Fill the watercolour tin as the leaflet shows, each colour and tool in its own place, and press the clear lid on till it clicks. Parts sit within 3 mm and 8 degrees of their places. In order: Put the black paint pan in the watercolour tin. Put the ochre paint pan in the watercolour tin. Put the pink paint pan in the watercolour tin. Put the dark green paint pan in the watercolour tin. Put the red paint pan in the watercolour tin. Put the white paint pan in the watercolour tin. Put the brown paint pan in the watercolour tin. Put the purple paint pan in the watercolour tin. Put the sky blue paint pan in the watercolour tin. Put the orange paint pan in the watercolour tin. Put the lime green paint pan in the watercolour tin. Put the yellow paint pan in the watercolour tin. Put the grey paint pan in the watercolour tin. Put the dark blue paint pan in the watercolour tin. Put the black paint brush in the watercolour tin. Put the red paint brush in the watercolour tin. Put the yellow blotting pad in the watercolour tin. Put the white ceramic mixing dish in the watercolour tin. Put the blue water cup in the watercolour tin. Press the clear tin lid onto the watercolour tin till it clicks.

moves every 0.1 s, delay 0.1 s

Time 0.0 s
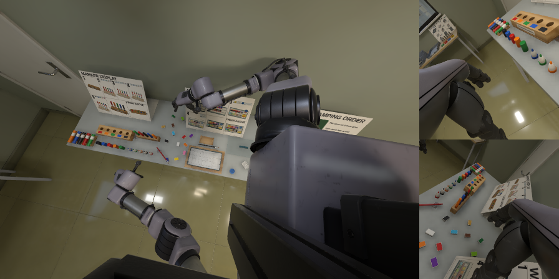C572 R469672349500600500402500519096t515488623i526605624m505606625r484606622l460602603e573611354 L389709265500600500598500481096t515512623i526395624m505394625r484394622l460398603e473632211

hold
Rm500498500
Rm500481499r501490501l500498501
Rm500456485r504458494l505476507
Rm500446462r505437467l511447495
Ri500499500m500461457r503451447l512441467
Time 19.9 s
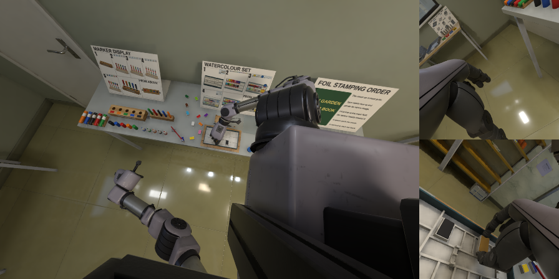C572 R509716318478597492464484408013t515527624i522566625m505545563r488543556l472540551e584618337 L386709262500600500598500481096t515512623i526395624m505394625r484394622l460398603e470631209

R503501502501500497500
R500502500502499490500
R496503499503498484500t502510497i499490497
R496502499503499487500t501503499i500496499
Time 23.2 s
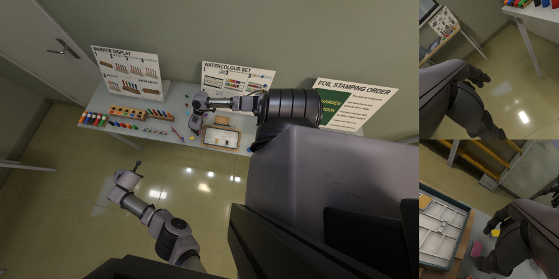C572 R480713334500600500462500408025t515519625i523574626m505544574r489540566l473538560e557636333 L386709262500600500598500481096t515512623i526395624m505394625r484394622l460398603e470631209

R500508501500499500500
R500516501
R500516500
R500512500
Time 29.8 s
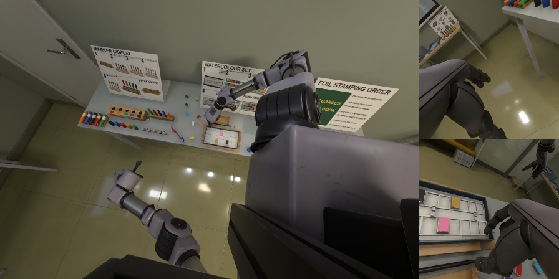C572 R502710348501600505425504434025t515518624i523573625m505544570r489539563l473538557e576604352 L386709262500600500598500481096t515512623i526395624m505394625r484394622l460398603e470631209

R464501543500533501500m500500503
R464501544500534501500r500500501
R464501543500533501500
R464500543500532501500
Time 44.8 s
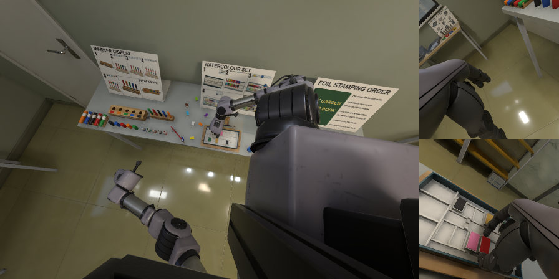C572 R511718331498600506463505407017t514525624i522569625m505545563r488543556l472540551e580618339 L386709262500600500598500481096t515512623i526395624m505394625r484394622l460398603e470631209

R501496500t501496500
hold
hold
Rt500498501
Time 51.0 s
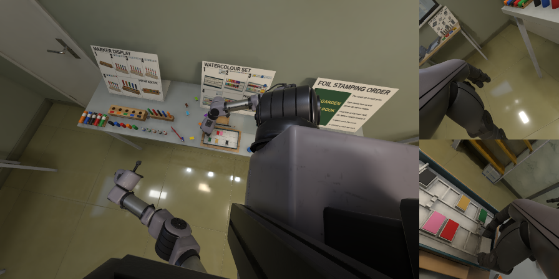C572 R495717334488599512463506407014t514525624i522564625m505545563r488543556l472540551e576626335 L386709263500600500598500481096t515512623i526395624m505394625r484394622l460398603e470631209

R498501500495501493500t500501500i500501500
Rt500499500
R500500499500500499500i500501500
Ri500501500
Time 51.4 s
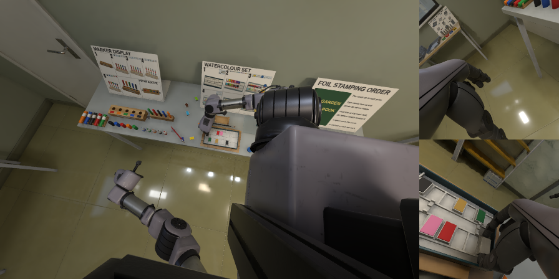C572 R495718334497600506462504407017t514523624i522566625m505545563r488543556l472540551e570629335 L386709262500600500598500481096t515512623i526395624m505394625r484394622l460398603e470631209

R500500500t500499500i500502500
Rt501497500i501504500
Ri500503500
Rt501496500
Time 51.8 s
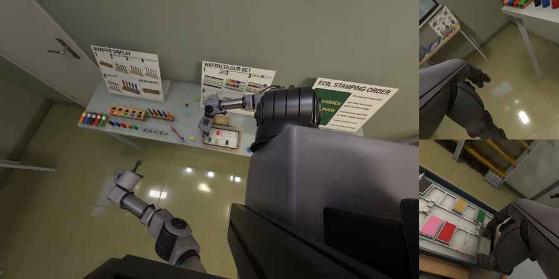C572 R495717334498600506463504407020t514522624i522569625m505545563r488543556l472540551e570629335 L386709262500600500598500481096t515512623i526395624m505394625r484394622l460398603e470631209

hold
R501499500
R501497500
R500496501
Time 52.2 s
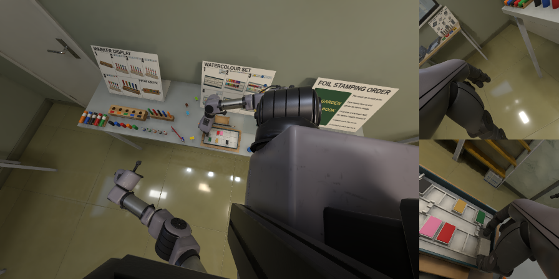C572 R495717334498600506463505407022t514520624i522569625m505545563r488543556l472540551e570629335 L386709262500600500598500481096t515512623i526395624m505394625r484394622l460398603e470631209

hold
R500500500
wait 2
R497492504500505500500
R494486509500512500500t499497500i500503500m500499502r500499501l500499501
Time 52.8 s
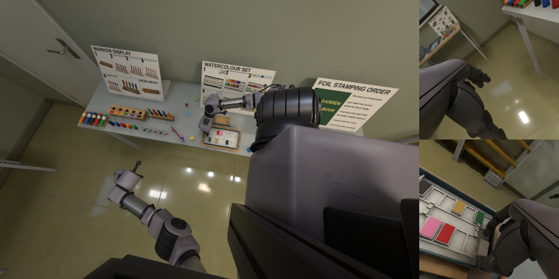C572 R495716334497600506463504407023t515520624i522570625m505545563r488543556l472540551e570628336 L386709262500600500598500481096t515512623i526395624m505394625r484394622l460398603e470631209

R489489517499522500500t500498500i501504500m500499505r500499505l500499504
R484496521499530500500t501500500m500500506r500497506l501498505
R483500524499533500500m500500506r500498507l500498505
R482500525499534501500t500501500i500501500m500500506r500499505l500499505
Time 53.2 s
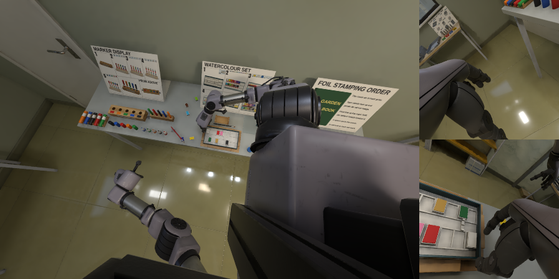C572 R491712340500600506437504423026t515518624i523573625m505544567r488541561l473539554e572623341 L386709263500600500598500481096t515512623i526395624m505394625r484394622l460398603e470631209

R483500524500533501500m500499505
R483500524500534501500
R482500523500534501500r500500501
R482500524500533501500
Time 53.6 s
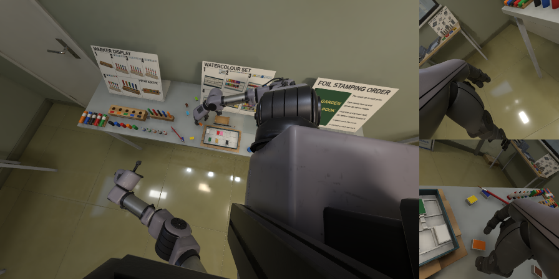C572 R483712351502600504407503463025t515519624i523574625m505543574r489540565l473538559e572624340 L386709262500600500598500481096t515512623i526395624m505394625r484394622l460398603e470631209

R483501524500533501500
R482501524500534501500
R482501524500535501500
R482500524501534501500
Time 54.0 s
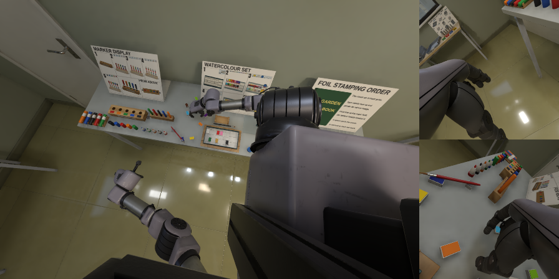C572 R476712361503600501401503513025t515519624i523574625m505543574r489540566l473538559e569632333 L386709262500600500598500481096t515512623i526395624m505394625r484394622l460398603e470631209

R483500525501534501500
R483500524501534501500
R483501524501534500500
R482501524501533500500
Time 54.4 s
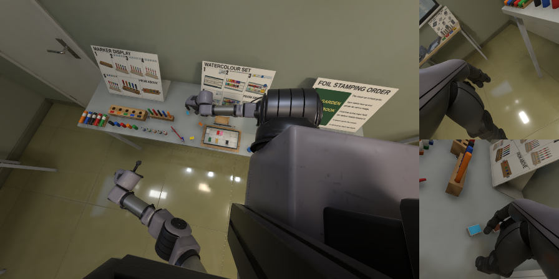C572 R468712372501600499420501559025t515519624i523574625m505543574r489540566l473538559e559640327 L386709262500600500598500481096t515512623i526395624m505394625r484394622l460398603e470631209

R482500524501534500500
R483500523501533500500
R485501520501529500500
R488502515501522500500
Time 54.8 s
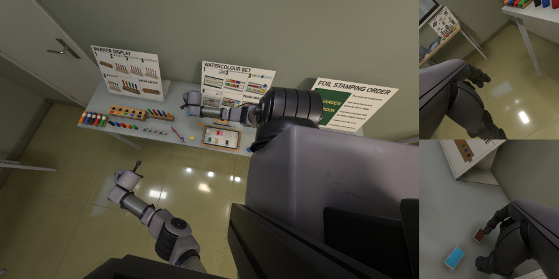C572 R461712382500600499457501590025t515519624i523574625m505543574r489540566l473538559e542645323 L386709262500600500598500481096t515512623i526395624m505394625r484394622l460398603e470631209

R494502508501512500500
R498501502501505500500
hold
hold
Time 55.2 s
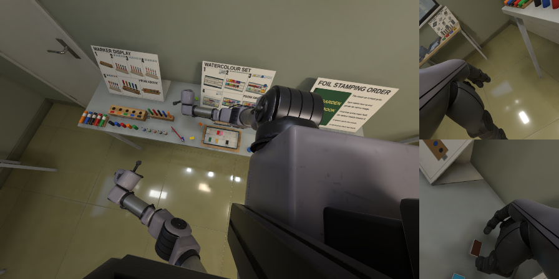C572 R458713386499600499477500597025t515519624i523574625m505543574r489540566l473538559e533645321 L386709262500600500598500481096t515512623i526395624m505394625r484394622l460398603e470631209

R499509500500500499500
R498516500
R499516500
R500512500
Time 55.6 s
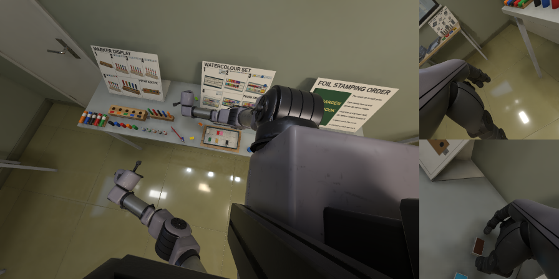C572 R458717386500600500477501597025t515519624i523574625m505543574r489540566l473538559e530646320 L386709262500600500598500481096t515512623i526395624m505394625r484394622l460398603e470631209

R501508500
R500503500501500500500
hold
hold
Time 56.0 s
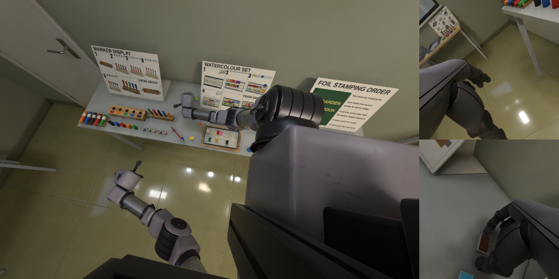C572 R458720386500600500477500597025t515519624i523574625m505543574r489540566l473538559e528646319 L386709262500600500598500481096t515512623i526395624m505394625r484394622l460398603e470631209

hold
Rt500503500i500497500
Rt500507500i499494500
Rt500510500i499491500
Rt500501500i500498500
Rt501505499i500494499m500500499r500500499l500500499
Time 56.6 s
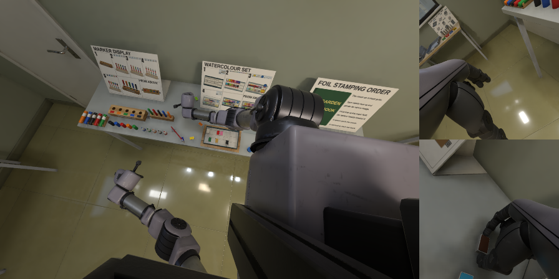C572 R458720386500600500477500597016t515525624i522568626m505543574r489540566l473538559e528646319 L386709262500600500598500481096t515512623i526395624m505394625r484394622l460398603e470631209

Rt501510498i499490497m500500497r500500497l500500497
Rt501513497i499488496
Ri499488496m500500497r500500497l500500498
R502493498499501500500t502512497i499489497m500500497r500500497l500500498
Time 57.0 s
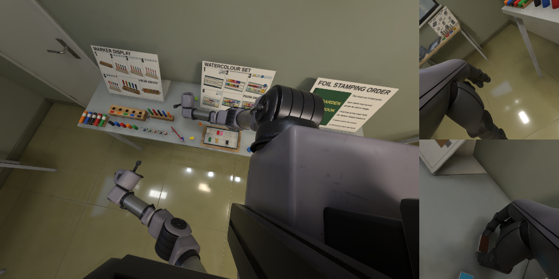C572 R458720386500600500477500597013t514526624i522566625m505543571r489540564l473538557e528646319 L386709262500600500598500481096t515512623i526395624m505394625r484394622l460398603e470631209

R505480493499503501500m500500497l500500498
R514476484499506501500m500500497r500500497l500500498
R526484471497508502500
R533493461496509502500i499488497m500500497r500501497l500501498
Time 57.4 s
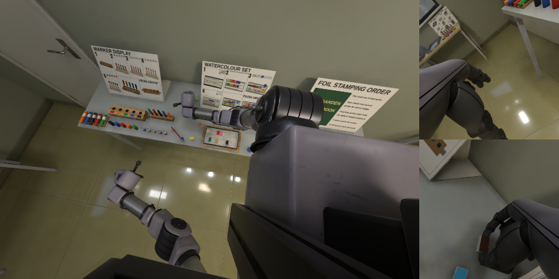C572 R460713383499600500482500598013t514527624i522566625m505544568r489540560l473538554e535646320 L386709263500600500598500481096t515512623i526395624m505394625r484394622l460398603e470631209

R536499459497510502500
R535500459497510503500m500500497r500501498l500501498
R536501458496511503500
R537501458496511503500
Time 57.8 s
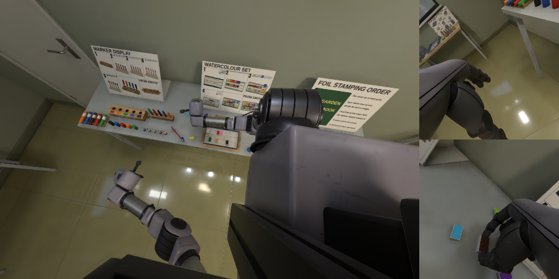C572 R475711366495600496496504600013t514527624i522566625m505544565r488541557l473539552e554647313 L385709262500600500598500481096t515512623i526395624m505394625r484394622l460398603e470631209

R536501458497510503500t503511497m500501499r500501499l500501499
R536501459497510503500
R535501459497510503500
R536501458497510503500
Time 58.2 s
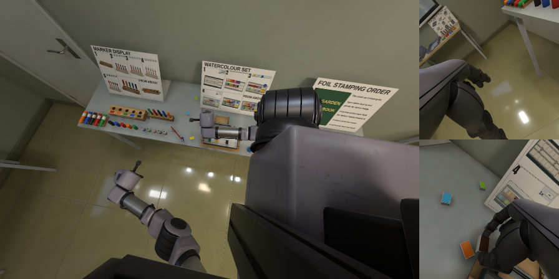C572 R490711348489599493511508599013t514527624i522566625m505544563r488542556l472540551e569646301 L386709262500600500598500481096t515512623i526395624m505394625r484394622l460398603e469631209

R536501459498510503500
R536501459498510503500
R535502459498510504500
R531504464498509503500
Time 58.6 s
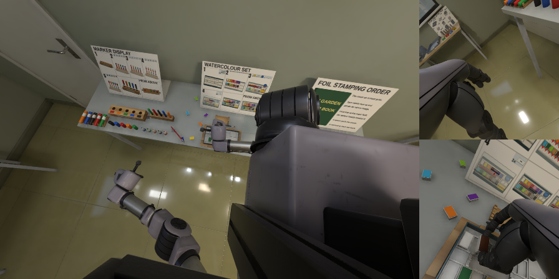C572 R505711330483598492525512596013t514527624i522566625m505545563r488542556l472540551e582642283 L386709262500600500598500481096t515512623i526395624m505394625r484394622l460398603e469631209

R526507470498508503500
R516507480499505502500
R507504491
hold
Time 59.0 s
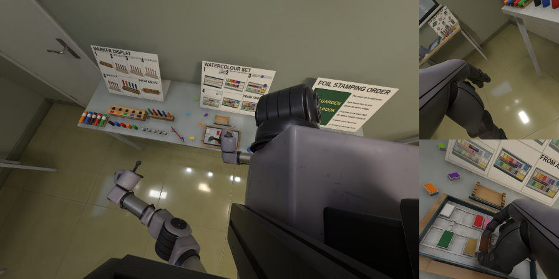C572 R516714318478597492535515592013t514527624i522566625m505545563r488542556l472540551e588636268 L386709262500600500598500481096t515512623i526395624m505394625r484394622l460398603e470631209

hold
hold
R500505500499501500500
R500509500499502501500
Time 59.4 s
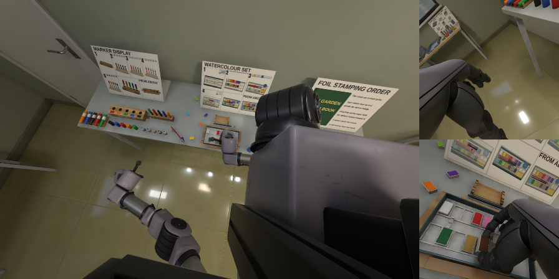C572 R516714317478597492535515592013t514527624i522566625m505545563r488542556l472540551e589635267 L386709262500600500598500481096t515512623i526395624m505394625r484394622l460398603e470631209

R500508500
R500505500
R502503501500500499500
R503501502500500496500
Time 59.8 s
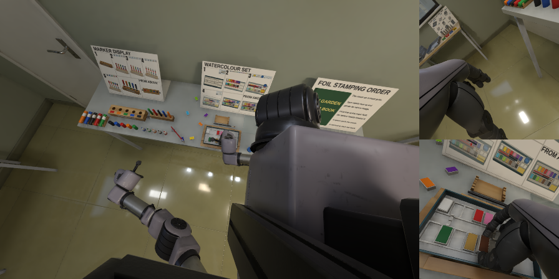C572 R516717317477597492537516591013t514527624i522566625m505545563r488542556l472540551e588636268 L386709262500600500598500481096t515512623i526395624m505394625r484394622l460398603e470631209

R500501501502499489500
R496502500503499483500t502509498i499491497
R497501499502499488500t501504499i500498499
R499500500501500495500t500501500i500501500
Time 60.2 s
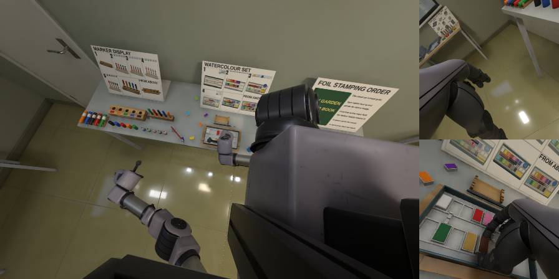C572 R517718318492599494538509592014t514525624i522565625m505545563r488542556l472540551e582640267 L385709262500600500598500481096t515512623i526395624m505394625r484394622l460398603e470631209

R501501500t500501500i500501500
R500501500500500500500t500501500i500502500
Rt501500500
Rt500497500i500504500
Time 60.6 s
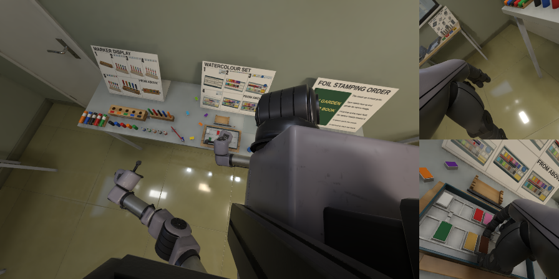C572 R517718317496600495538506592016t514524624i522567625m505545563r488542556l472540551e580641267 L386709262500600500598500481096t515512623i526395624m505394625r484394622l460398603e470631209

hold
Rt500497500
Rt500497500
Rt500497500
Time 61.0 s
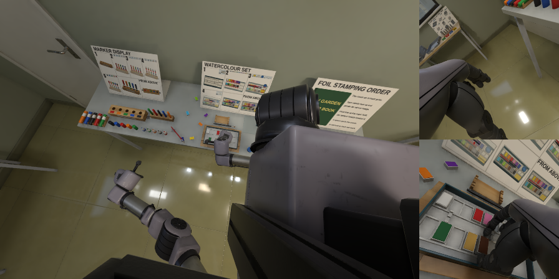C572 R517718318496600495538506592019t514523624i523570625m505545563r488542556l472540551e580641267 L386709263500600500598500481096t515512623i526395624m505394625r484394622l460398603e470631209

R500498499t500497500
R500496500t500497500
R500497500
R499498500
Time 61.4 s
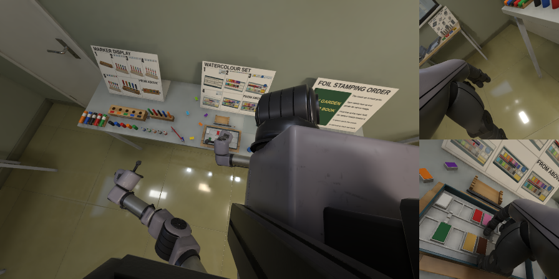C572 R517717317496600495538506592021t515522624i523571625m505545563r488542556l472540551e580641266 L386709262500600500598500481096t515512623i526395624m505394625r484394622l460398603e470631209

hold
hold
R497493505500502500500
R494486513500505500500t500496500i500503500m500499503r500499502l500499502
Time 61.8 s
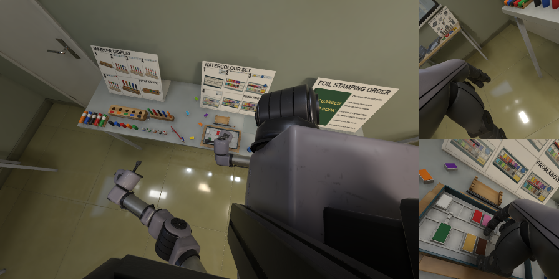C572 R517716318496600495538506592022t515521624i523571625m505545563r488542556l472540551e580641266 L386709262500600500598500481096t515512623i526395624m505394625r484394622l460398603e470631209

R487489527501510499500t500498500m500499506r500499505l500499504
R481496539501514498500t500499501m500500506r500498506l501498505
R477499544501516498500m500500506r500498506l500499505
R478499545501516498500m500500505r500499505l500499504
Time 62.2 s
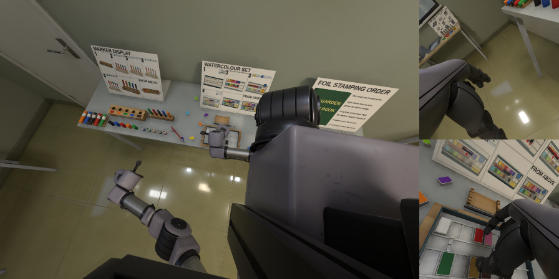C572 R511713328496600496550505586025t514518624i523573625m505544568r489541560l473538555e575645279 L386709262500600500598500481096t515512623i526395624m505394625r484394622l460398603e470631209

R478499545502516498500t501501500m500500504l500500503
R478499545502516498500
R477500544501517498500r500500501l500500501
R479500542500516498500m500500501
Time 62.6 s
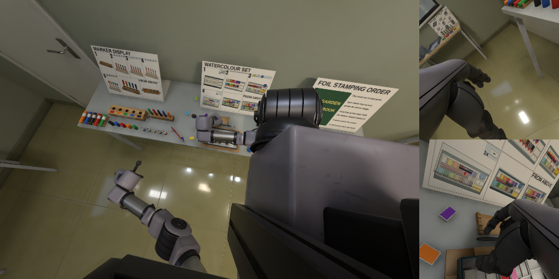C572 R502712348498600499570502572025t515519624i523574625m505544573r489540565l473538559e560650300 L386709262500600500598500481096t515512623i526395624m505394625r484394622l460398603e470631209

R482500535501513499500
R487501526501509499500
R493501514500505499500
hold
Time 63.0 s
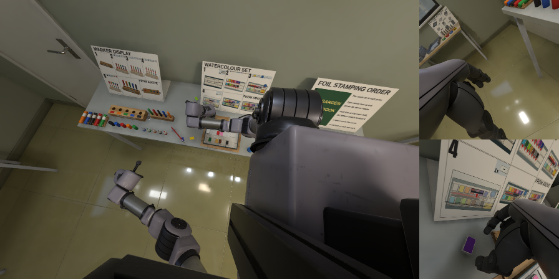C572 R494713363500600500583500556024t515519624i523574625m505544574r489540566l473537559e545649312 L386709262500600500598500481096t515512623i526395624m505394625r484394622l460398603e470631209

hold
hold
hold
hold
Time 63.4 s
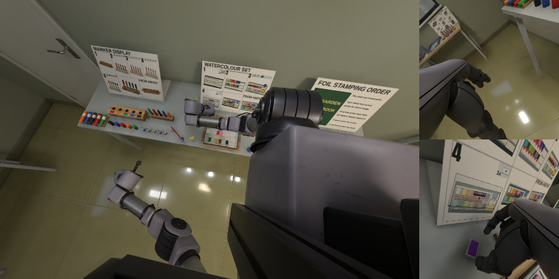C572 R493713364500600500583500555024t515519624i523574625m505544574r489540566l473537559e544649313 L386709262500600500598500481096t515512623i526395624m505394625r484394622l460398603e470631209

R499509500
R499517500
R499517499
R499512499
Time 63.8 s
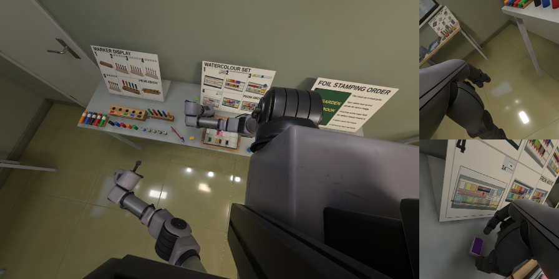C572 R493717364500600500583500555024t515519624i523574625m505544574r489540566l473537559e542649312 L385709262500600500598500481096t515512623i526395624m505394625r484394622l460398603e470631209

R500507500
hold
R500501500
Rt500502500
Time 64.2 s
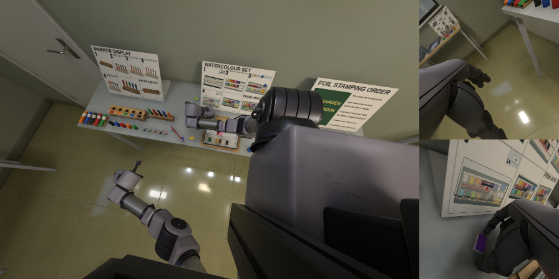C572 R493720364500600500583500555024t515519624i523574625m505544574r489540566l473537559e540650311 L386709262500600500598500481096t515512623i526395624m505394625r484394622l460398603e470631209

Rt500505500i500496500
Rt500508500i499493500
Ri499490500
Ri500496500
Rt500501500i500499500
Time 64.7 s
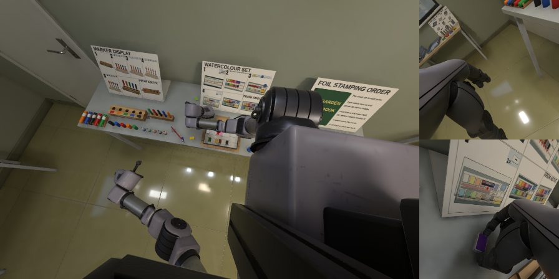C572 R493720364500600500583500555015t515525624i522567625m505544574r489540566l473537559e540650311 L386709262500600500598500481096t515512623i526395624m505394625r484394622l460398603e470631209

Rt501507498i500496498m500500499r500500499l500500499
Rt501511497i499491497m500500497r500500497l500500497
R501498500501500500500t501512497i499489497
R502487498502497501500i499488497m500500497r500500497l500500498
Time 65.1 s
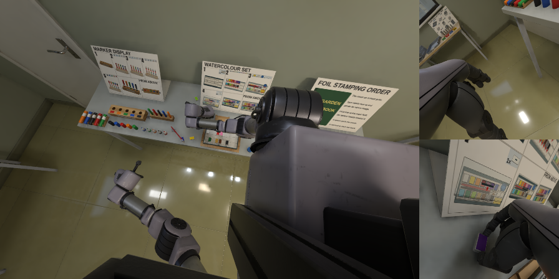C572 R493720364500600500583500555013t515527624i522567625m505544573r489540565l473538558e540650311 L386709262500600500598500481096t515512623i526395624m505394625r484394622l460398603e470631209

R506477493503494501500m500500497r500500497l500500498
R517478482505490502500m500500497l500500498
R527484471506485503500t502511497m500500497r500500497l500500498
R534493464507483504500
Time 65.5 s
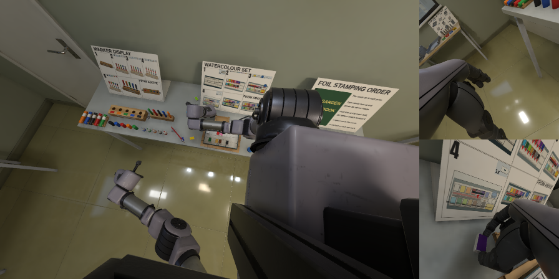C572 R496712361498600505578499562013t514527624i522566625m505544569r489540561l473538555e550649309 L385709263500600500598500481096t515512623i526395624m505394625r484394622l460398603e470631209

R535498464507483505500m500500497r500501497l500501498
R534500464507483506500
R535501464506483506500m500500497r500501498l500501498
R536503463506483506500
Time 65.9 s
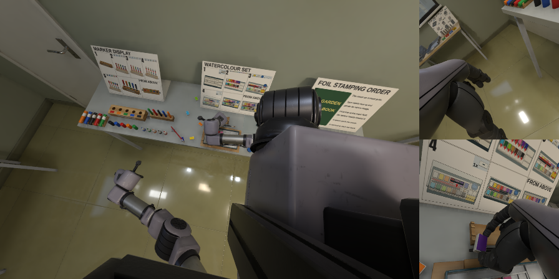C572 R510710346489598514560496580013t514527624i522566625m505544566r488541558l473538553e575645292 L385709262500600500598500481096t515512623i526395624m505394625r484394622l460398603e469631209

R534504466506483507500
R527509473504486507500t503511498m500501499r500502499l500501499
R519513481503489505500
R510509490
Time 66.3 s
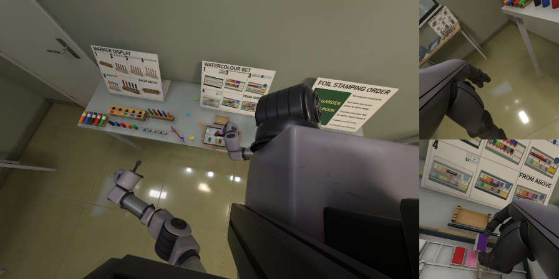C572 R524712332477596517541493591013t514527624i522566625m505544564r488542556l473539551e593633276 L386709262500600500598500481096t515512623i526395624m505394625r484394622l460398603e469631209

R503504496500498501500
hold
R500500500
hold
